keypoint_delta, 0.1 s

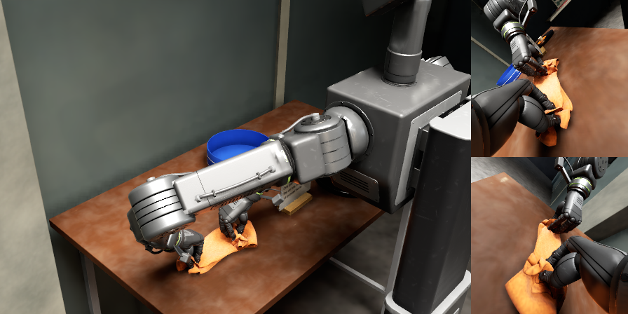R 7 927 1122, 0 100 0, -89 0 -46, 1, tips 13 26 105, 18 40 105, 2 40 106, -11 38 103, -23 40 92. L -88 937 1036, 6 99 9, -59 10 -80, 2, tips 12 -23 105, 18 -38 104, 3 -38 104, -11 -38 102, -23 -40 91. Base. Camera 952, 1 52 85, 100 -1 0

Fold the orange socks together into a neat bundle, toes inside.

R501500501490500495498499499t502529487i498491494m501497496r500505500l498505500 L500504500503500503498501496t505459480i496518489m501510495r500500500l500500500 B500500500
